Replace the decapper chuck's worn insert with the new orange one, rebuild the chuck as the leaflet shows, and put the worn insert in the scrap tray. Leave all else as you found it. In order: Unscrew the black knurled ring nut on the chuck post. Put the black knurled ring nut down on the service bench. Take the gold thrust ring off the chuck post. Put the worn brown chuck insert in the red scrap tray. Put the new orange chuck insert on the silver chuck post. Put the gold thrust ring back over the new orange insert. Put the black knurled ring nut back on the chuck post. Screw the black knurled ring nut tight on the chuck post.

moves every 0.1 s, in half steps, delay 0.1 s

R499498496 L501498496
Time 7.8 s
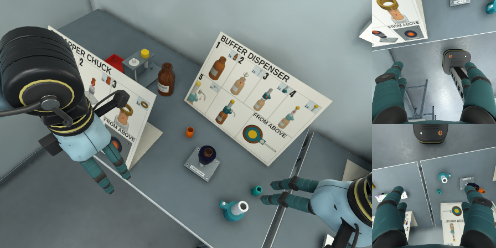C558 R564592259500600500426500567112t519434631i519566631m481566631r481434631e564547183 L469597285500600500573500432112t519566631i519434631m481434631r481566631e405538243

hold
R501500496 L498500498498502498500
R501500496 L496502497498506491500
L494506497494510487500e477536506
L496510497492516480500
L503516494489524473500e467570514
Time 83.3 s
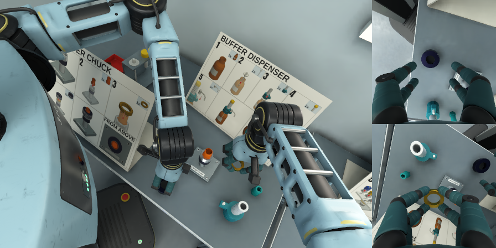C558 R548631302501600499401501512014t519485629i519515629m481515630r481485629e543554230 L506653292500600501535499594065t519540631i519460631m481460631r481540631e485567359

R423534571i504478489m504477488r504523488 L491542492
R441532554i504478489m504477488r504523488
R464528530i504478489m504477488r504523488
R481524513i504478489m504477488r504523488
R493520503i504478489m504477488r504523488
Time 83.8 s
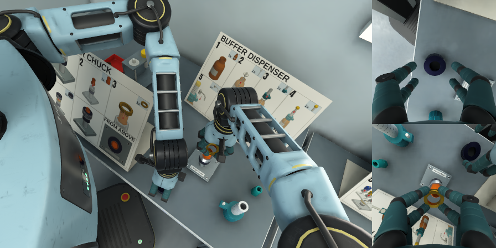C558 R537638312500600499401500512014t519485629i519515629m481515629r481485629e541556241 L505659291500600500535500594065t519540631i519460631m481460631r481540631e487570357

R498516500i504478489m504477488r504523488
R498510500i504478489m504477488r504523488
Ri504478489m504477488r504523488
R498502500i504478489m504477488r504523488
Ri504478489m504477488r504523488
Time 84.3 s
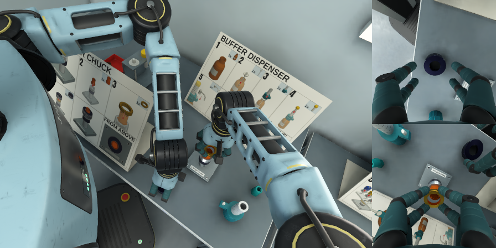C558 R537640313500600500401500512014t519485629i519515629m481515629r481485629e541557242 L505659291500600500535500594065t519540631i519460631m481460631r481540631e486570357

Ri504478489m504477488r504523488
Ri504478489m504477488r504523488
R498498500i504478489m504477488r504523488
Ri504478489m504477488r504523488
R498498498i504478489m504477488r504523488
Ri504478489m504477488r504523488
Ri504478489m504477488r504523488
Ri504478489m504477488r504523488
Ri504478489m504477488r504523488
Ri504478489m504477488r504523488
Ri504478489m504477488r504523488
Ri504478489m504477488r504523488 L498502502
R496502501i504478489m504477488r504523488 L496506501
R493504503i504478489m504477488r504523488 L495510503
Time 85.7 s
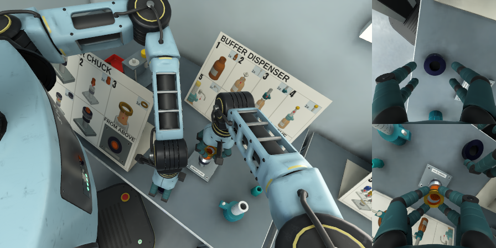C558 R537640312500600500401500512014t519485629i519515629m481515629r481485629e542557242 L505659292500600500535500594065t519540631i519460631m481460631r481540631e486570357

R491506502i504478489m504477488r504523488 L495512503
R492506500i504478489m504477488r504523488 L495514503
R494506499i504478489m504477488r504523488 L498514502
R496508499i504478489m504477489r504523489 L498514500
R498510500i504478489m504477489r504523489 L498514500
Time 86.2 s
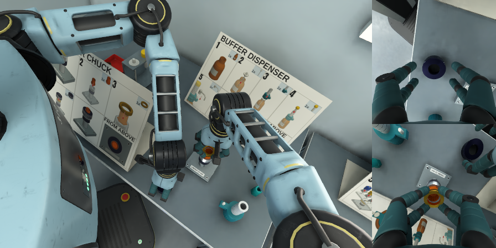C558 R536642313500600500401500512014t519485629i519515629m481515630r481485629e542558242 L504662292500600500535500594065t519540631i519460631m481460631r481540631e487572357

R498512500i504478489m504477488r504523488 L498514500
R498512500i504478489m504477488r504523488 L500514500
R496512499i504478489m504477488r504523488 L500512500
R496512499i504478489m504477488r504523488 L500512500
R496512499i504478489m504477488r504523488 L498512500
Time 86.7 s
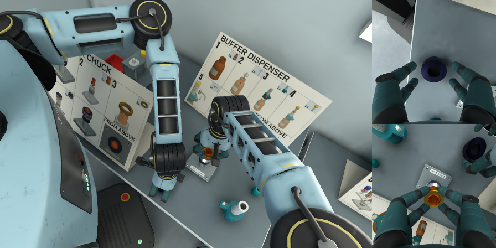C558 R536645313500600500401500512014t519485629i519515629m481515629r481485629e542559243 L505665292500600500535500594065t519540631i519460631m481460631r481540631e487574357

R498512500i504478489m504477489r504523488 L498514500
R498512500i504478489m504477489r504523488 L496514499
R498512500i504478489m504477488r504523488 L496514499
R498512500i504478489m504477488r504523488 L498512500
R498512500i504478489m504477488r504523488
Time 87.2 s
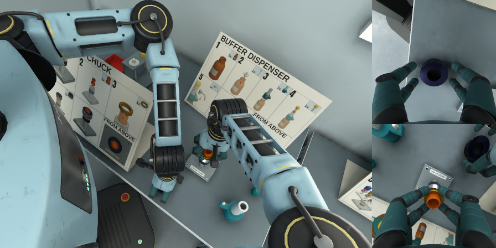C558 R536648313500600500401500512014t519485629i519515629m481515629r481485629e542561244 L504668292500600500535500594065t519540631i519460631m481460631r481540631e487575356

R498510500i504478489m504477489r504523488
Ri504478489m504477489r504523488
Ri504478489m504477489r504523489
Ri504478489m504477488r504523488
Ri504478489m504477488r504523488
Ri504478489m504477488r504523488
Rt499512495i503480490m503479490r503521490 Lt499498500i500502500m500502500r500497500
Rt499505498i502491496m502490496r502510496 L498500500500498500500t499489500i500512500m500512500r500488500
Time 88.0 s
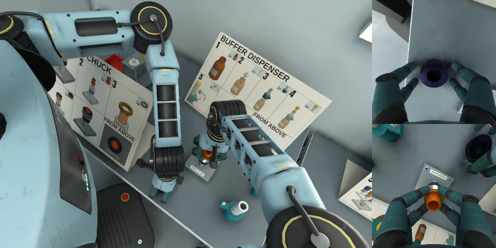C558 R536648313500600500401500512014t519485629i519515629m481515629r481485629e542561244 L504668292500600500535500594064t519540631i519460631m481460631r481540631e487576356

Rt500499500i500501500m500501500r500499500 L498500500500496500500t500489500r500488500
R498500500t500497500i500503500m500503500r500498500 L498500500500494500500t500488500i500512500m500512500r500488500
R498498500t500496500i500504500m500504500r500496500 L498500500500494500500t500487500i500512500m500512500r500488500e503494496
R498484500t500486501i500514501m500514501r500486501 Lt500497499i500503499m500503499r500497499e503494496
R498464500t500484501i500517501m500517501r500483501 L498500500500500500500t500493498i500512497m500512497r500489497
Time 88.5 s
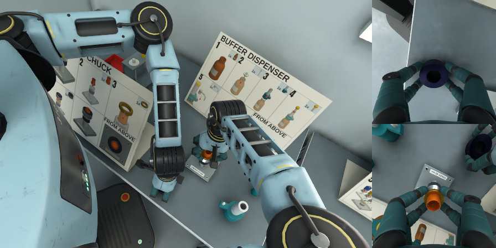C558 R536648313500600500401500512025t519479630i519520630m481520630r481479630e542561244 L504669292500600500532500595039t519526632i519472632m481473632r481526631e487575356

R500438498t500488501i500514501m500513501r500487501 L498500500500504500500t500487495i500522493m500521493r500481493
R501420494i500506501m500506501r500494501 L498498500t500484494i500525491m500525491r500476491
R518412479t500499500 L500478502t500485495r500477492
R539410459 L504452503500498500500
R563424437 L519420510500490500500r500478493
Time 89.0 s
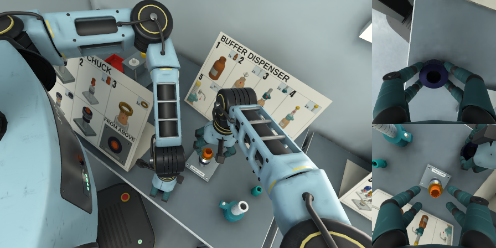C558 R538633310500600500401500512049t519467631i519533631m481533631r481467631e542554237 L505666292500600500533500594035t519525630i519474631m481475631r481525630e487573356

R579446419 L533396517500480500500i500524491r500477492
R588470411e504494417 L552392528500468500500t499483494i500528489m500527489r500474490
R593484408 L562400538500460500500t499481493i500531487m500530487r500470488
R595490408 L569416546500454500500t499479493i500533486m500532486r500468487
R595490410 L572426550500452500500t499480493
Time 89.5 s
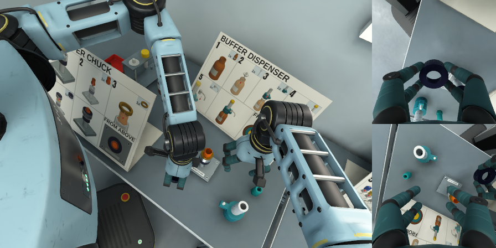C558 R557625293500600501401500512049t519467631i519532631m481533631r481467631e543553220 L515646298500600500512500599034t519525630i519474630m481475630r481524630e483564363

R592490414 L574430551500450500500
R586490421 L576432551500450500500
R571490436 L574444551500452500500
R554492451 L570462548500454498500
R532494472 L556494539502462498500
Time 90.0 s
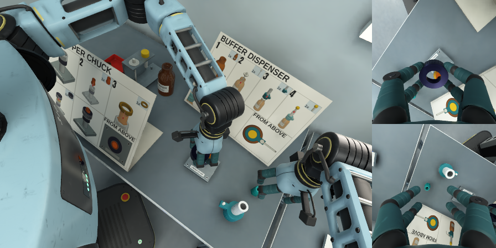C558 R574624278500600500401500512049t519467631i519532631m481533631r481467631e542555210 L531633309499600499476501597034t519525630i519474630m481475630r481524630e481560365

R515496487 L536528527502472498500
L518544514
R498498500 L507540505
L500530502
L498520502
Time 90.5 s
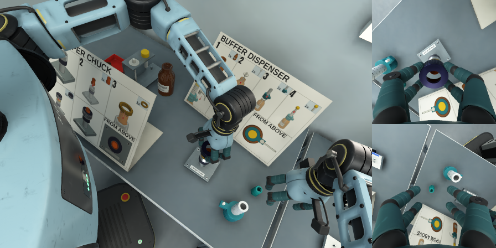C558 R577623276500600500401500512049t519467631i519532631m481533631r481467631e542556209 L536640313500600500465500594034t519525630i519474630m481475630r481524630e482564363

L498514502
hold
hold
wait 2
L498502502
L500506502
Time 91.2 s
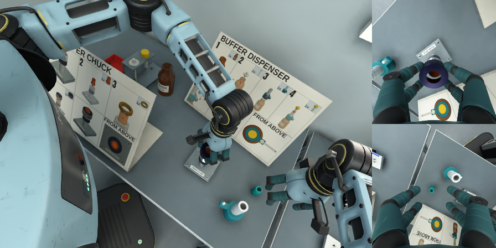C558 R577623276500600500401500512049t519467631i519532631m481533631r481467631e542556209 L536642313500600500465500594034t519525630i519474630m481475630r481524630e483565363

L499508504
L500508502
L498508502500506500500
L498510502500514500500
L498512502500520500500
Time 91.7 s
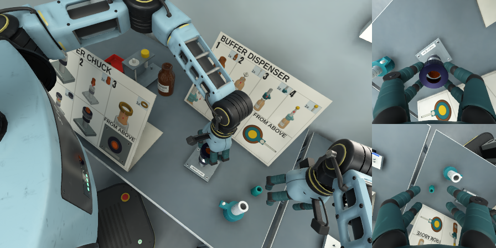C558 R577623276500600500401500512049t519467631i519532631m481533631r481467631e542556209 L536643313500600500466500594034t519525630i519474630m481475630r481524630e483566363

L498512502500522500500
L498512500500524500500
L498514500500524500500
L498518502500524500500t499481494i501533485m501533485r501469486
L498498502500494500500
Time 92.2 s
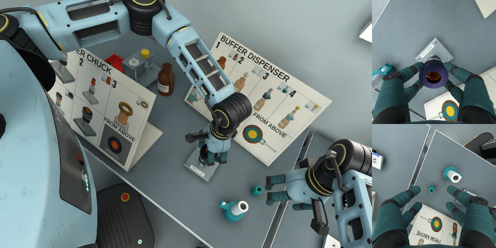C558 R576623276500600500401500512049t519467631i519532631m481533631r481467631e542556209 L537645313499600500482500598034t519524630i519474630m481475630r481524630e483567363

Lt499480493i500532486m500532486
L500498502
hold
hold
hold
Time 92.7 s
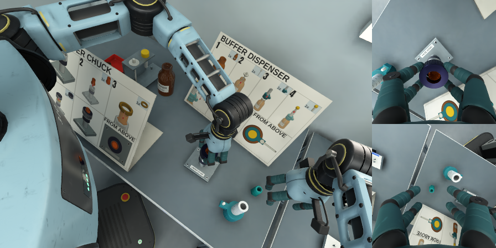C558 R577623276500600500401500512049t519467631i519532631m481533631r481467631e542556209 L537645313499600500478500598034t519524630i519474630m481475630r481524630e483567363

hold
L498498502
hold
L496496501
L496498501
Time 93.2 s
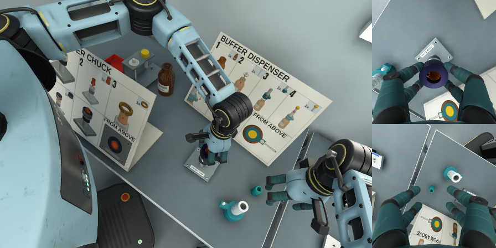C558 R577623276500600500401500512049t519467631i519532631m481533631r481467631e542556209 L537644313499600500478500597034t519524630i519474630m481475630r481524630e483567363

L496502501
L496508499
L498512502
L498512502
L498512502
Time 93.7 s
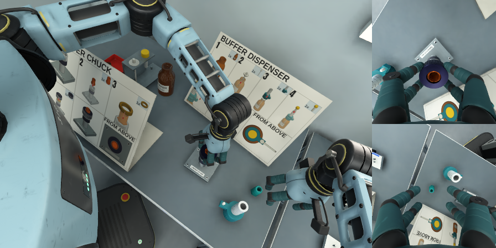C558 R577623276500600500401500512049t519467631i519532631m481533631r481467631e542556209 L536646313499600500478500598034t519524630i519474630m481475630r481524630e483567363

L496512501
L496512499
L498510500
hold
hold
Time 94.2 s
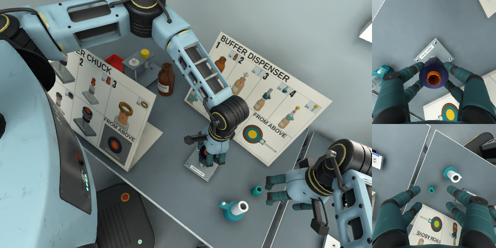C558 R576623276500600500401500512049t519467631i519532631m481533631r481467631e542556209 L536648313500600500478500598034t519524630i519474630m481475630r481524630e483568363

hold
L498508500500512500500
L498508500500528500500
L498506500500568500500
L498506500500604502500
L498506502502632502500
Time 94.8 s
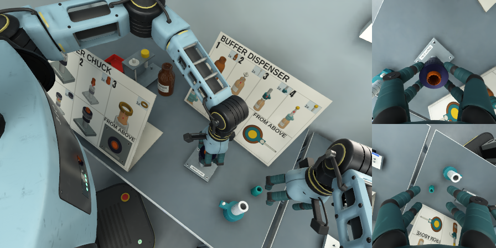C558 R576623276500600500401500512049t519467631i519532631m481533631r481467631e542556209 L536648313500600500500500600034t519524630i519474630m481475630r481524630e483569363

L498506502502642500500
L498506502502646500500
L498506502500646500500
L498506502500646500500
L498504502500646500500
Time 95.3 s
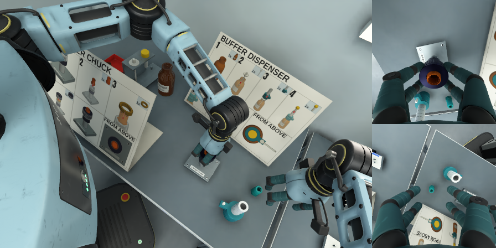C558 R576623276500600500401500512049t519467631i519532631m481533631r481467631e542556209 L536648313500600500585500553034t519524630i519474630m481475630r481524630e483571364

L500504500502646498500
L500506502502646498500e503504496
L500506502500646498500
L500504502500646500500
L500504502500646500500
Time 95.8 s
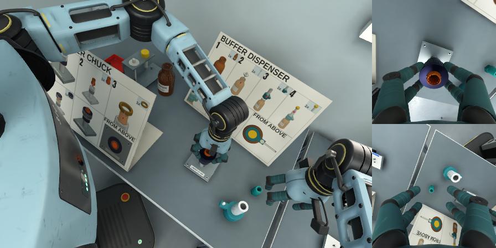C558 R576623276500600500401500512049t519467631i519532631m481533631r481467631e542555209 L536648313500600500589500454034t519524630i519474630m481475630r481524630e483572364

L500504502500648498500
L500504502500648498500
L500504502500646498500
L502504502500646500500
L502504502498646500500
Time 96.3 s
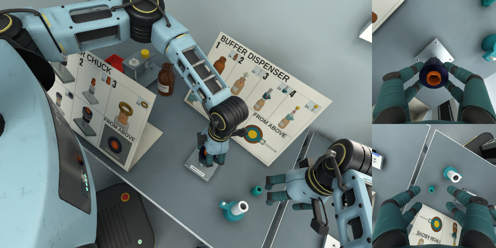C558 R576623276500600500401500512049t519467631i519532631m481533631r481467631e542555209 L536648313500600500504500400034t519524630i519474630m481475630r481524630e483573364

L502504502498646500500
L502504502498646500500
L502502500498646498500
L502502500498646500500
L502502500498646500500e502502498
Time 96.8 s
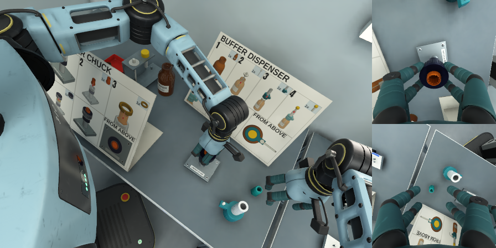C558 R576623276500600500401500512049t519467631i519532631m481533631r481467631e542555209 L536648313500600500415500447034t519524630i519475630m481475630r481524630e483575365

L502502500500646500500
L500502500500646500500
L500502500500640500500
L500502500500600500500
hold
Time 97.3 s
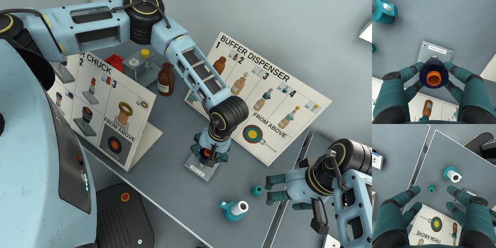C558 R576623276500600500401500512049t519467631i519532631m481533631r481467631e542555209 L536648313500600500411500545034t519525630i519475630m481475630r481524630e483575365

L500502500498520500500
hold
hold
hold
L498500500500500500500
